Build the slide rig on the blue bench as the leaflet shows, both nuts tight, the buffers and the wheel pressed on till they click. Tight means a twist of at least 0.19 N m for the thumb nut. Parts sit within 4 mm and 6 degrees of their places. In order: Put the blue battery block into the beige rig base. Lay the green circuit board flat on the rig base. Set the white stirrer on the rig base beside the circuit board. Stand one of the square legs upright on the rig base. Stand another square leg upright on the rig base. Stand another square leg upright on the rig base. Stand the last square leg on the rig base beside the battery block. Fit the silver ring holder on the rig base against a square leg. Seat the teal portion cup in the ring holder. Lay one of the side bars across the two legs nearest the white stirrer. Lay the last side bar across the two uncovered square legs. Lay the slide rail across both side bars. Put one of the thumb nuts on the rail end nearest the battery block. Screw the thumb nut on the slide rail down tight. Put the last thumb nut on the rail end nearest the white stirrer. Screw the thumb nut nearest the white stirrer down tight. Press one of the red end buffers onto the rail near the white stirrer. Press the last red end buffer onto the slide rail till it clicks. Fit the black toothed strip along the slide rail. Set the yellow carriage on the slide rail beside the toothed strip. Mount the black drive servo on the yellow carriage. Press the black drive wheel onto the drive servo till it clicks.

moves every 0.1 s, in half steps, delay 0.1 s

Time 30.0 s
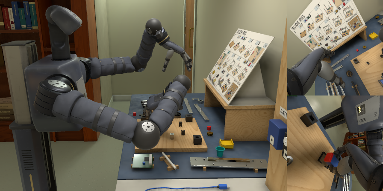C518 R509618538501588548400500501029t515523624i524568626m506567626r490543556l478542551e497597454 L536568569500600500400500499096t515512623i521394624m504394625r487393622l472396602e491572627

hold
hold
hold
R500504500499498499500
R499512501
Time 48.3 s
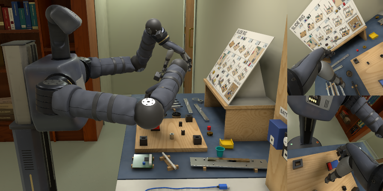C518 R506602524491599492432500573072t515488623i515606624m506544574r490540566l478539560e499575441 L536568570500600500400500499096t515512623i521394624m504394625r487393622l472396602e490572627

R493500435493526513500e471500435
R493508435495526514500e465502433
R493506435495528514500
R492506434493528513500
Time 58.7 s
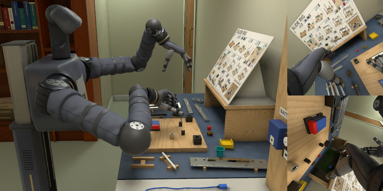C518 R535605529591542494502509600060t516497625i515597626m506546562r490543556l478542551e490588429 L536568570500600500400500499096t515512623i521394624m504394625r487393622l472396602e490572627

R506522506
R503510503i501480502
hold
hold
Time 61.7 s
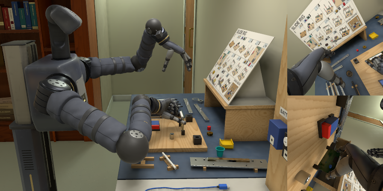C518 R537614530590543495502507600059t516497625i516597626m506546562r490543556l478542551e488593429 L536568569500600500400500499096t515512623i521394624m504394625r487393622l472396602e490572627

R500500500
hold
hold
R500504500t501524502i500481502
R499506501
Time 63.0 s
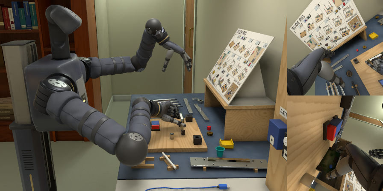C518 R537617530590543495502507600059t515498626i515598626m506546562r490543556l478542551e487595429 L536568569500600500400500499096t515512623i521394624m504394625r487393622l472396602e490572627

hold
Rt501512502i500490502
Rt501500500i501500500
Rt500499500i500501500
Rt500498500i500502500
Rt500498499i500503499
Rt500498499
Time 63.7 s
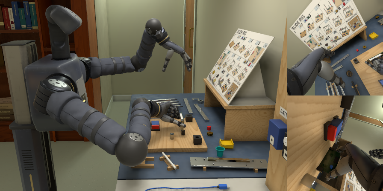C518 R537618530590543495502507600064t515494625i515601625m506546562r490543556l478542551e487595429 L536568570500600500400500499096t515512623i521394624m504394625r487393622l472396602e490572627

Rt500499500i500503499
Ri500504499
hold
Rt500498499m500499503r500499502l500499501
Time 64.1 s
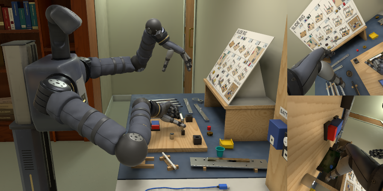C518 R537618530590543495502507600067t515493625i515604624m506546562r490543556l478542551e487595429 L536568569500600500400500499096t515512623i521394624m504394625r487393622l472396602e490572627

Rt500497499i500501500m500498507r500497503l501497503
Rt500496499i500501500m500498507r500498506l500499504
Rm500499507r500499504l500499503
Rt501498500m500500505l501499505
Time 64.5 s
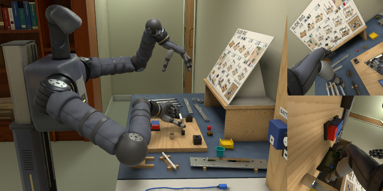C518 R537618529590543495502507600070t515489623i515605624m506543571r490540561l478540555e487595429 L536568569500600500400500499096t515512623i521394624m504394625r487393622l472396602e490572627

Rr500500502
Rr500500502l501500504
Rm500500501r500500502l500500502
Rr500500502
Rr500500502
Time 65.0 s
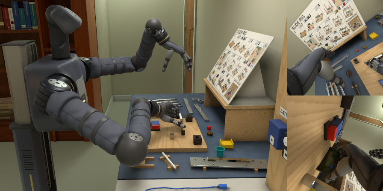C518 R537618530590543495502507600071t516488623i515605624m506543574r490540565l479539560e487595429 L536568569500600500400500499096t515512623i521394624m504394625r487393622l472396602e490572627

hold
Rr500500501
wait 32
R492498500
R484494499
R476492499
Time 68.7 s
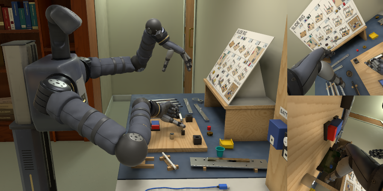C518 R536617530590543495502507600071t515488623i515605624m506543574r490540566l479539560e487596429 L536568569500600500400500499096t515512623i521394624m504394625r487393622l472396602e490572627

R472488498
R476478493
R484470490
R487468490e507474493
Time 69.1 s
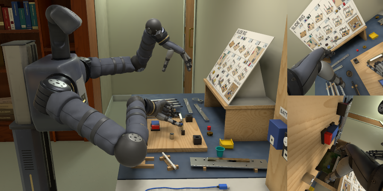C518 R531613528590543495502507600071t515488623i515605624m506543574r490540566l479539560e487594427 L536568569500600500400500499096t515512623i521394624m504394625r487393622l472396602e490572627

R487470493e507474496
R489472492
R490474490
R491482492
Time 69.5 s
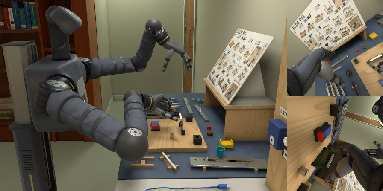C518 R528607527590543495502507600071t515488623i515605624m506543574r490540566l479539560e488589426 L536568570500600500400500499096t515512623i521394624m504394625r487393622l472396602e491572627

R493488496
R497494497
hold
hold
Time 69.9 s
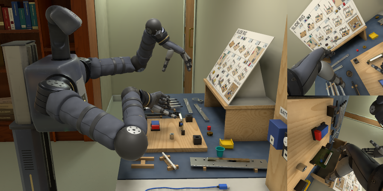C518 R527605525590543495502507600071t515488623i515605624m506543574r490540566l479539560e487588425 L536568569500600500400500499096t515512623i521394624m504394625r487393622l472396602e491572627

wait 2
Ri501501500
Ri503501500m500501510
Ri506500500m499511531
Ri507500501m499540546
Ri506501500m500553537
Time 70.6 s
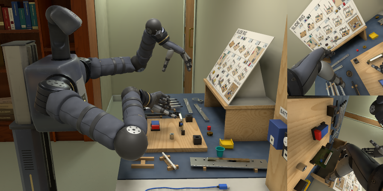C518 R527605525590543495502507600073t515488623i519604625m505549599r490540566l479539560e487588425 L536568569500600500400500499096t515512623i521394624m504394625r487393622l472396602e491572627

Rm501542517
Rm501525502
Rm501513499
hold
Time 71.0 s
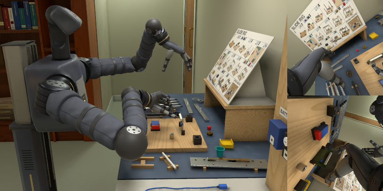C518 R527605525590543495502507600096t515488623i524606624m506602626r490540566l479539560e488588425 L536568569500600500400500499096t515512623i521394624m504394625r487393622l472396602e491572627

hold
R500496492501506504500i500499500m500499500
R501490482504512507500t500502501i500497501m500498500
R504484470509518508500m500498500
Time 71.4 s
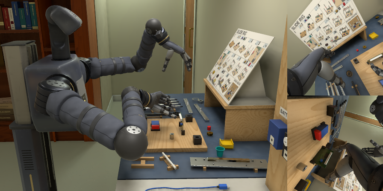C518 R527604524589545493504507600096t516488623i524605624m506605625r490540566l479539560e487588425 L536568570500600500400500499096t515512623i521394624m504394625r487393622l472396602e491572627

R507482462511522511500t499503501i500497501m500497500
R504482456512524514500t500506501i499495501m500496500l500500499
R504482453512524514500t500503500i500497500l501500500
R505482455512524514500t500507502i500497501m500496501r500500499
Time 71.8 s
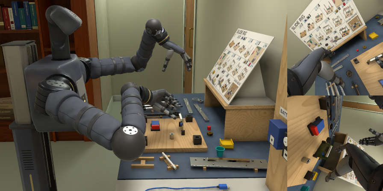C518 R528601515583554483520500598092t515494625i524600626m506601625r490540566l479539559e485586421 L536568569500600500400500499096t515512623i521394624m504394625r487393622l472396602e491572627

R505482457513524515500t500501500i500499500m500497500r500500501l500500501
R505482457513524515500t500505501i500498500m500497500r500500499l500500499
R505484457512524514500t500500499m500498500r500500501l499500500
R506482456512524514500t500504500i500499500m500496500r500500499
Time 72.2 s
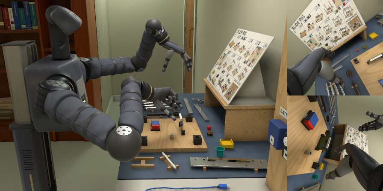C518 R529598505572565475538494592085t515498625i524598626m506598625r490540566l479539559e482584417 L536568569500600500400500499096t515512623i521394624m504394625r487393622l472396602e491572627

R506482456513524513500t500514501i500493501m500491500r500500497l500501498
R499490460513524513500t499500500i500498500m500499500r500500501l501500500
R492500465512526514500t500508500i500496500m500496500r500500499l501500499
R488508469512526514500t500496499i500501499m500499500r500500502l500500501e491492492
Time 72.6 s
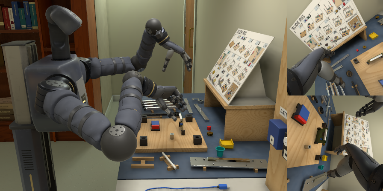C518 R529595496560574470555490583074t515504626i524594626m506593625r490540565l479539559e480582414 L536568569500600500400500499096t515512623i521394624m504394625r487393622l472396602e491572627

R487512470512524514500t500498499i500498499m500496500r500500501l500500501e490494490
R487514473512524514500t500499499i500498499
R485516475512524514500i500496500m500495500
R485516475512524514500t500503500i500494500
